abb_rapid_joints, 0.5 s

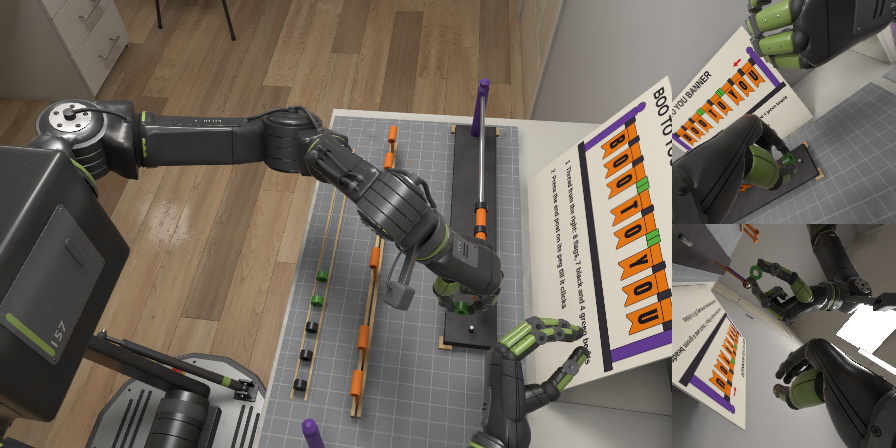R joints 71 9 -45 35 -31 54 5, 734 7 238, 83 55 12, -56 79 27, 6, tips 15 36 124, 21 58 125, 4 58 125, -13 58 122, -28 60 109. L joints 76 20 -57 80 42 -91 46, 623 96 135, -1 0 -100, -100 -1 1, 7, tips 15 -30 124, 16 -59 125, 6 -45 63, -10 -42 56, -22 -42 51. Torso joints 379. Base. Camera 561 -283 844, -16 57 -81, 98 17 -7
T_ROB_R: MoveAbsJ [71.0,8.8,-44.6,35.2,-31.5,54.0,5.1], vmax, fine, tool0;
T_ROB_R: g_MoveTo 6.2;
T_ROB_R: Set_thumb [15.2,36.4,124.5];
T_ROB_R: Set_index [21.0,57.5,125.2];
T_ROB_R: Set_middle [4.0,57.7,124.8];
T_ROB_R: Set_ring [-12.5,58.3,122.0];
T_ROB_R: Set_little [-27.5,60.3,109.3];
T_ROB_L: MoveAbsJ [76.2,19.7,-56.6,80.5,42.1,-90.9,46.0], vmax, fine, tool0;
T_ROB_L: g_MoveTo 6.6;
T_ROB_L: Set_thumb [15.3,-30.5,124.3];
T_ROB_L: Set_index [15.8,-58.8,125.3];
T_ROB_L: Set_middle [6.4,-45.2,63.1];
T_ROB_L: Set_ring [-9.7,-42.4,55.8];
T_ROB_L: Set_little [-21.8,-41.5,51.1];
Set_torso [379.5];
Set_base [0.0,0.0,0.0];

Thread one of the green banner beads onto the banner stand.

T_ROB_R: g_MoveTo 6.5;
T_ROB_R: Set_index [21.0,57.0,125.7];
T_ROB_R: Set_middle [4.1,57.8,124.8];
T_ROB_R: Set_ring [-12.5,58.2,122.0];
T_ROB_L: MoveAbsJ [76.9,19.6,-55.9,74.9,42.2,-87.2,42.1], vmax, fine, tool0;
T_ROB_L: g_MoveTo 0.0;
T_ROB_L: Set_thumb [16.8,-42.2,120.8];
T_ROB_L: Set_index [16.9,-48.8,122.3];
T_ROB_L: Set_middle [6.3,-45.3,63.1];
T_ROB_L: Set_ring [-10.7,-43.4,55.8];
T_ROB_L: Set_little [-21.4,-41.5,51.0];
